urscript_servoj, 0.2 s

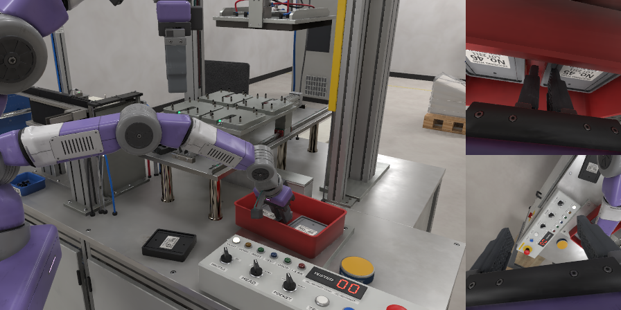R joints -39 37 -4 40 -15 114 31, 429 3 505, 0 0 -100, 0 100 0, 94. L joints -3 74 -22 44 -27 39 53, 716 276 59, 40 32 -86, -62 79 1, 17. Torso joints 203. Camera 406 -690 641, 16 91 -37, 99 -17 0
servoj([-0.6879, 0.6503, -0.0682, 0.6996, -0.2626, 1.9902, 0.5448]) # right
rq_move(0) # right
servoj([-0.0526, 1.2938, -0.3785, 0.7702, -0.4667, 0.6884, 0.9189]) # left
rq_move(209) # left
set_torso([0.203])

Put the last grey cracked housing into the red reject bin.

servoj([-0.6882, 0.6484, -0.0682, 0.7021, -0.2626, 1.9893, 0.5452]) # right
servoj([-0.0640, 1.2682, -0.3804, 0.7930, -0.4666, 0.6934, 0.9178]) # left
rq_move(196) # left
